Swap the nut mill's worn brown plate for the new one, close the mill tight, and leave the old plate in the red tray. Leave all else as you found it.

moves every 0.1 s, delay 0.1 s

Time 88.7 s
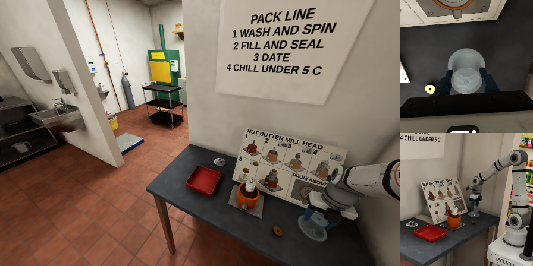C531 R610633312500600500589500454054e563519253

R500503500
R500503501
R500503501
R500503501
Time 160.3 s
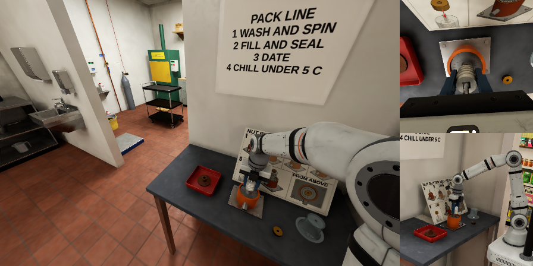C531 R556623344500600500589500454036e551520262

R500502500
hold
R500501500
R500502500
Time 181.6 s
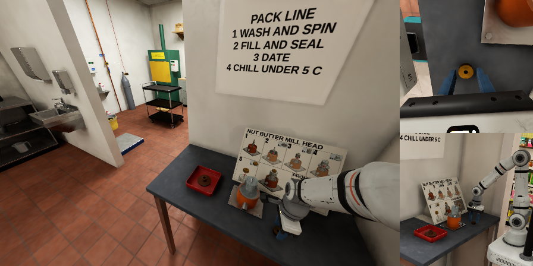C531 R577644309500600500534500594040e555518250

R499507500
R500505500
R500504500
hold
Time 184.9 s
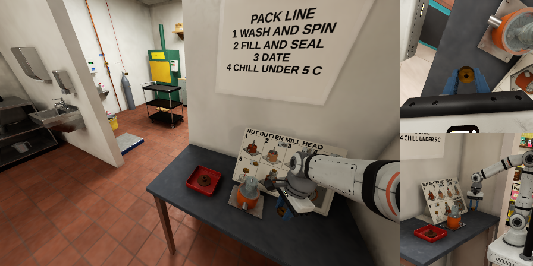C531 R575619314500600500489500599030e549517236

R496485507500485500500
R494487509500485500500
R491488513500484500500
R489489515500484501500
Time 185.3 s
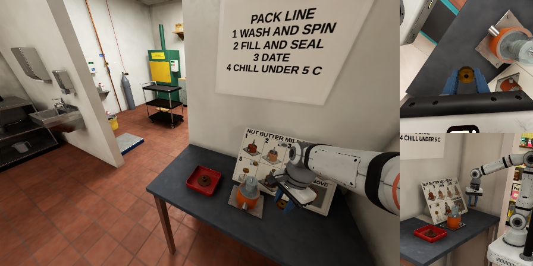C531 R574613317501600500467500594030e549517235

R488489517500485501500
R489489517500485500500
R489489517500485500500
R490489517500485500500
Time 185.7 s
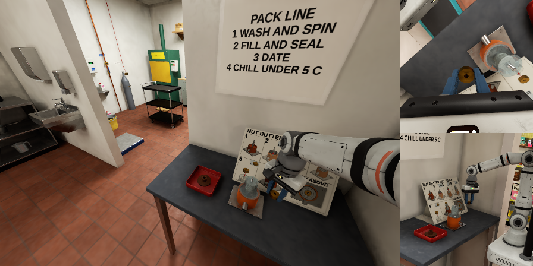C531 R569608324500600500446500584030e550517238

R490489517500485500500
R490490516500484500500
R489493517500484500500
R488496519500485501500
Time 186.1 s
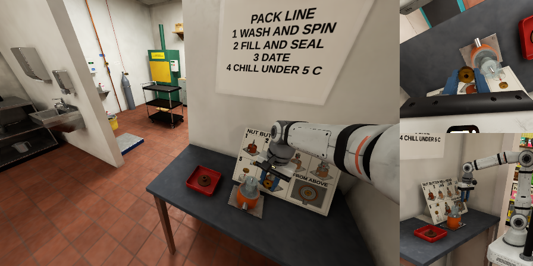C531 R565603331501600500427501569030e551517243

R488500521500485501500
R489501521500485500500
R490502518501487500500
R491503514501490500500
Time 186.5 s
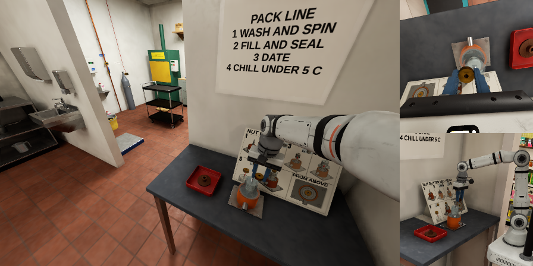C531 R560603340500600499414501550030e551518251

R494507507500494500500
R498511502
hold
R500502499
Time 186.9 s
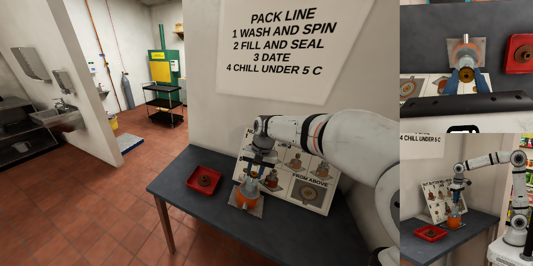C531 R557606344500600500409501541030e551519255

hold
hold
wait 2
R500500501
hold
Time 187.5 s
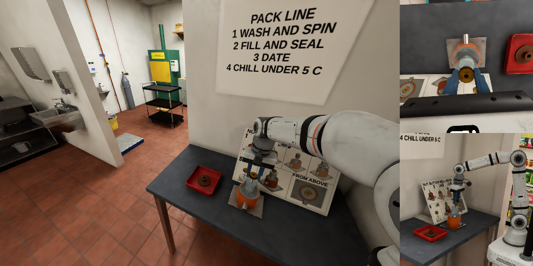C531 R557606343500600500409500542030e551519255

R501500501
hold
R500500500
R499501500
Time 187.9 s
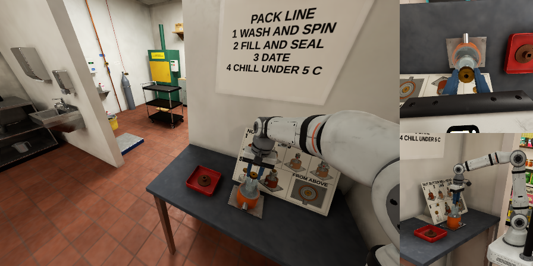C531 R557607344500600500409500542030e551519256

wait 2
R500500500
hold
R500501500
hold
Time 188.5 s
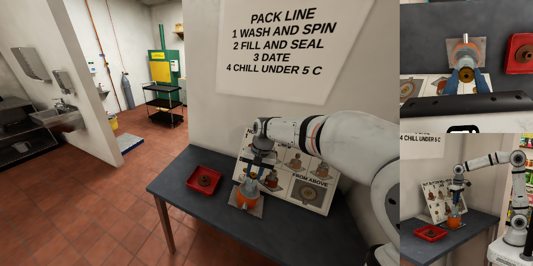C531 R557607344500600500409500542030e551519256

R500501500
hold
R500501500
R500501500
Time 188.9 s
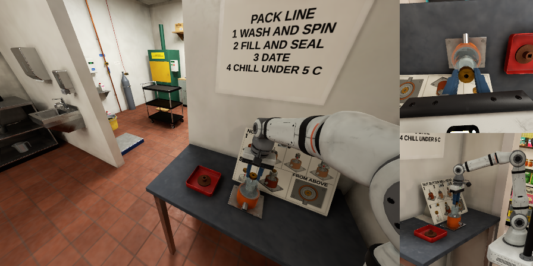C531 R557608344500600500409500542030e551519256

R500502500
hold
R500501500
R500501499
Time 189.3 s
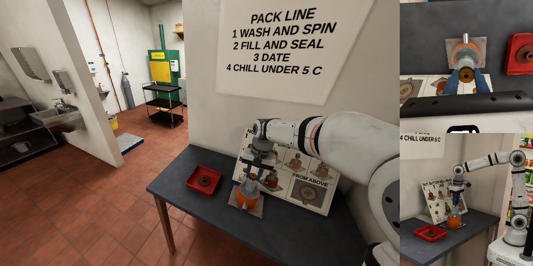C531 R557608344500600500409500542030e551519257

R500502499
hold
R500501500
R500502500
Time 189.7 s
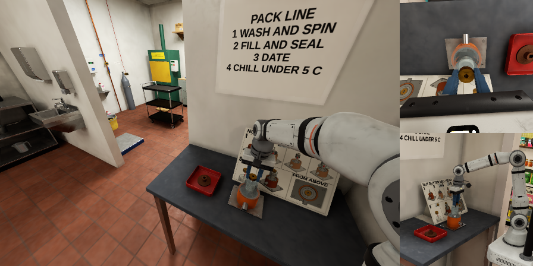C531 R557609344500600500409500542030e551519257

hold
R500502500
R500502500
hold
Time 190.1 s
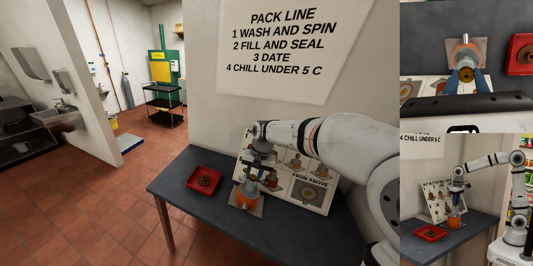C531 R557610344500600500409500542030e551519257

R500501500
hold
R500499500
hold
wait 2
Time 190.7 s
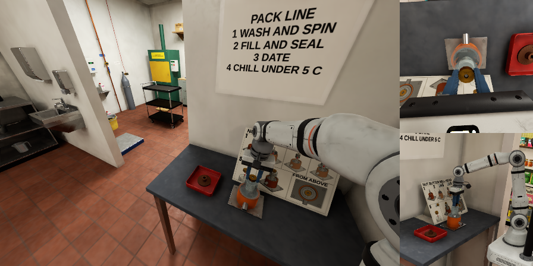C531 R557611344500600500409500542030e551519257

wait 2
R500500500500502500500
R500500500500506500500
R500500500500512500500
R500500500500519500500
R500500500500533500500
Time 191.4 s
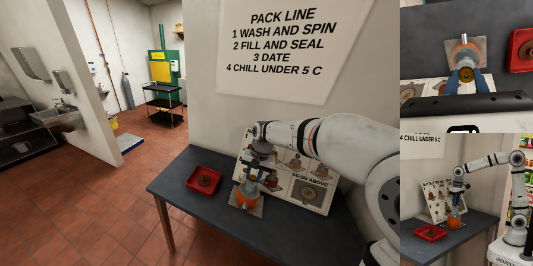C531 R557611344500600500414500551029e551519257

R499500500500546500500
R499500500500552500500
R499500500500553500500
R499500500500553500500
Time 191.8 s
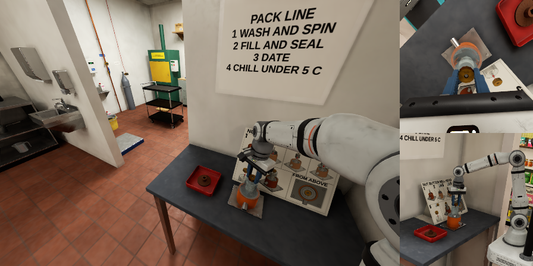C531 R557611344500600500459500591029e551519257

R499500501500553500500
R499500501500554500500
R500500501500554500500
R500500501500553500500
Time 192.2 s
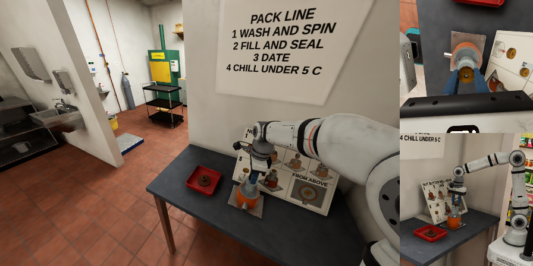C531 R557611343500600500537500593029e551519257

R500500501500553500500
R500500501500553500500
R500500501500553500500
R500500502500554500500
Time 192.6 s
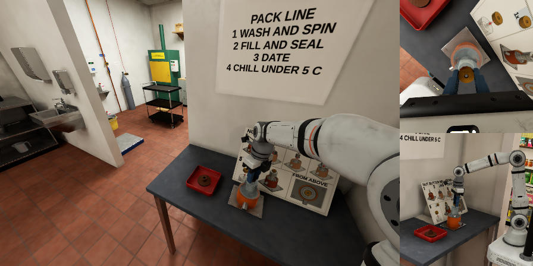C531 R557611343500600500592500539029e551519257

R500500502500554500500
R501500502500553500500
R501500502500553500500
R501500502500553500500
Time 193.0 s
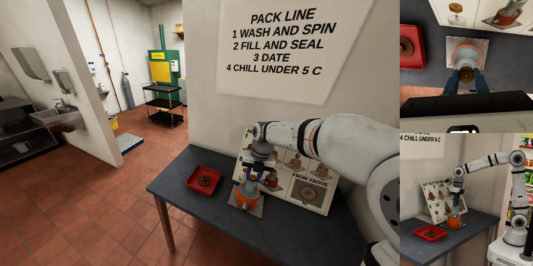C531 R556611344500600500592500461029e551519257

R501500502500553500500
R501500502500554500500
R501500501500554500500
R501500501500553500500
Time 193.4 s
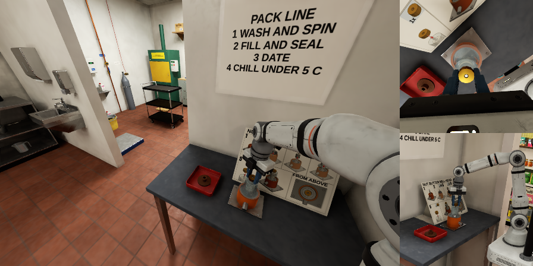C531 R556611344500600500536500407029e551519257

R501500501500553500500
R501500500500553500500
R501501500500553500500
R501501500500554500500
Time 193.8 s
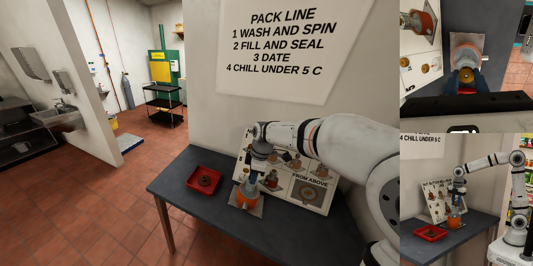C531 R556611344500600500458500409029e551519257

R501501500500552500500
R501501500500542500500
R501500500500530500500
R501500500500517500500
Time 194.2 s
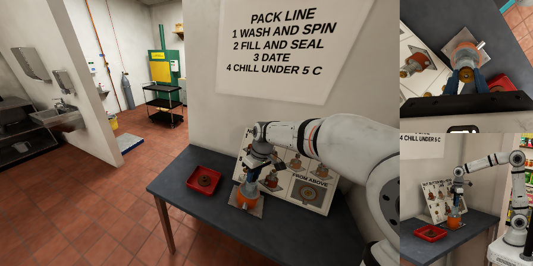C531 R557611344500600500408500461029e551519257

hold
hold
hold
hold
R501500500500500500515
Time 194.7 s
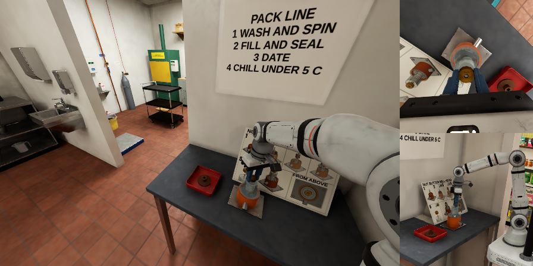C531 R557611344500600500403500475029e551519257

R501500500500500500511
hold
hold
R499500500500487500500
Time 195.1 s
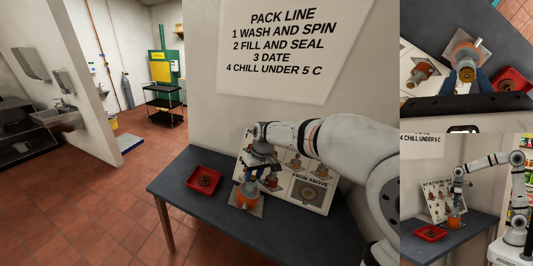C531 R557611344500600500403500475040e551519257

R500501500500467500500
R500501500500452500500
R500500500500448500500
R500499500500447500500
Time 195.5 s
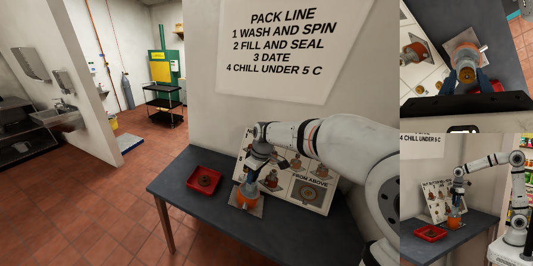C531 R557611344500600500428500430040e551519257

R500499500500447500500
R501499499500447500500
R501500499500447500500
R500500500500447500500
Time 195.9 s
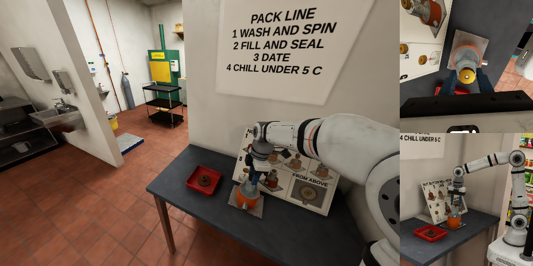C531 R557611344500600500500500400040e551519257

R500500500500448500500
R500500500500448500500
R500500499500447500500
R500500500500447500500
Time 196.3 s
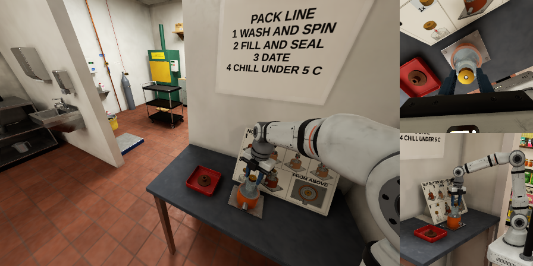C531 R557611344500600500571500429040e551519257

R500500500500447500500
R500499500500447500500
R500499500500447500500
R500499500500448500500
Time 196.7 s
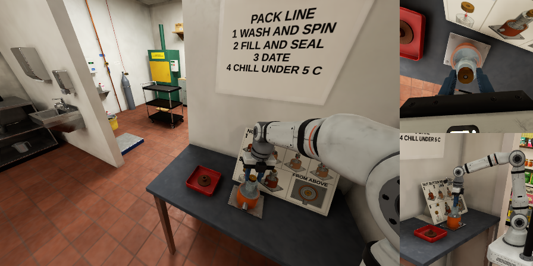C531 R557611344500600500600500501040e551519257

R500500500500448500500
R499500500500447500500
R499500500500447500500
R500500500500447500500
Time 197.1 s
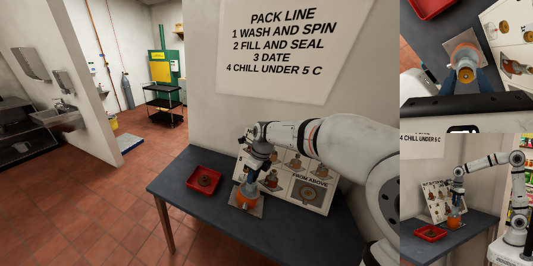C531 R557611343500600500570500572040e551519257

R500500500500447500500
R500500500500447500500
R500500500501447500500
R501499500501448500500
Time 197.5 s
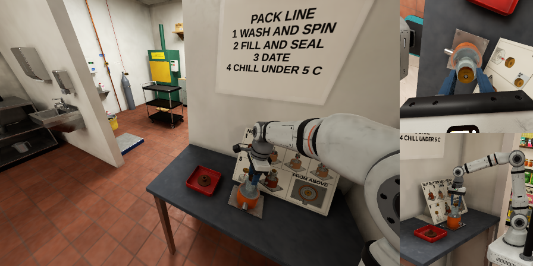C531 R557611344500600500497500600040e551519257

R501499500500448500500
R500500500500453500500
R500500500500463500500
R500499499500477500500
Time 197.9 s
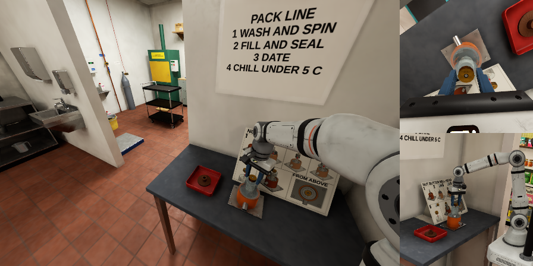C531 R557611344500600500432500573040e551519257

R500500500500490500500
hold
R500500500
R500499500500501500460
hold
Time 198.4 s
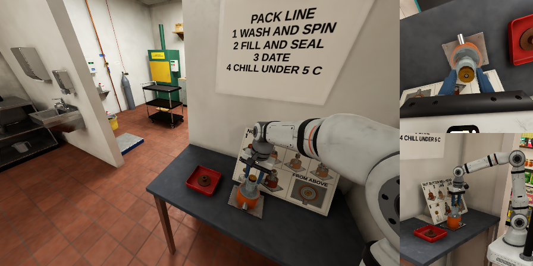C531 R557611344500600500422500562040e551519257

R500500500
hold
hold
hold
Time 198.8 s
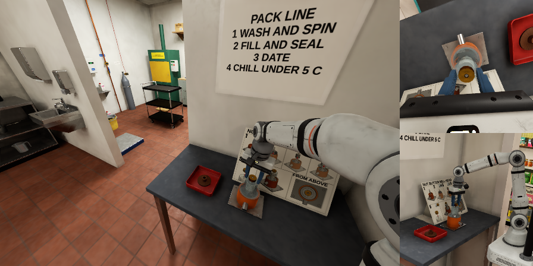C531 R557611344500600500422500563038e551519257

hold
hold
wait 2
R500500500500522500500
R500501500500544500500
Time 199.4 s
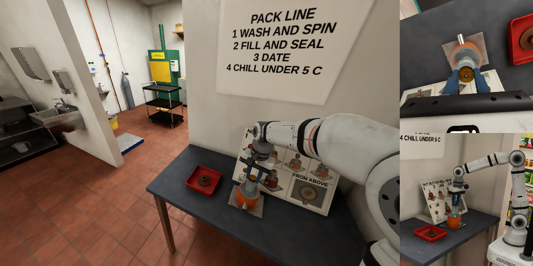C531 R557611344500600500422500563030e551519257

R499501500500552500500
R499501500500552500500
R498501500500553500500
R499501500500553500500
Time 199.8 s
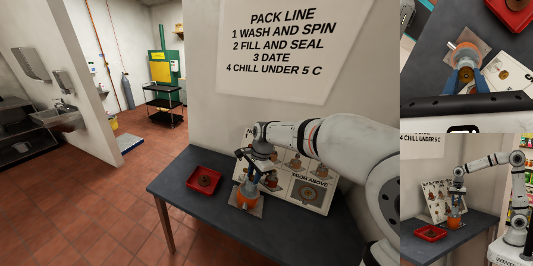C531 R557611344500600500482500598029e551519257

R499501501500553500500
R499501501500553500500
R499501501500553500500
R500501501500552500500
